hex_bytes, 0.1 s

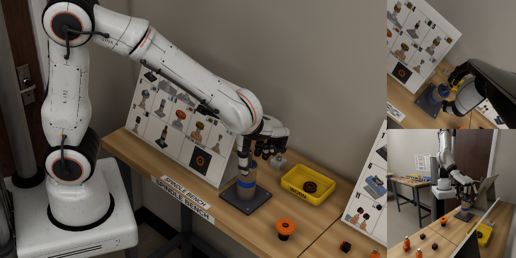R 170 935 1121, 1 100 4, 59 -3 81, 63, tips 21 24 176, 34 109 178, 9 109 178, -14 57 94, -31 56 84. Base. Camera 1078, 0 60 80, 100 -1 0

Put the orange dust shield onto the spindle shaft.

7137B37C48008008008818008008008008008008008008008008008007FF7FD80D800800800
